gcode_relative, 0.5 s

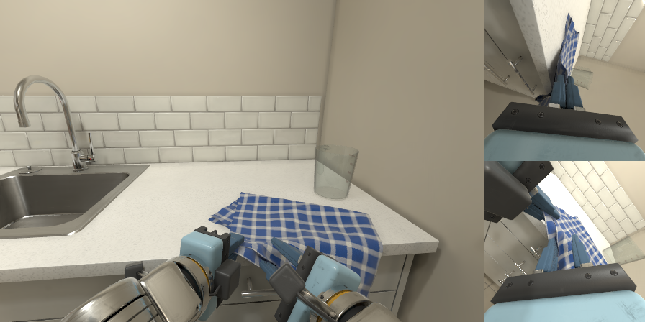R 58 367 953, -27 94 -21, 51 32 80, 30. L -7 403 955, 46 84 -28, 13 24 96, 6. Camera -22 94 1201, 9 95 -29, 100 -9 0

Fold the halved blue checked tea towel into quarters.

T1 G91 G1 X-3.8 Y4.8 Z-6.8
T2 G91 G1 X0.0 Y0.0 Z0.0 A0.0 B0.0 C0.0 S2.8
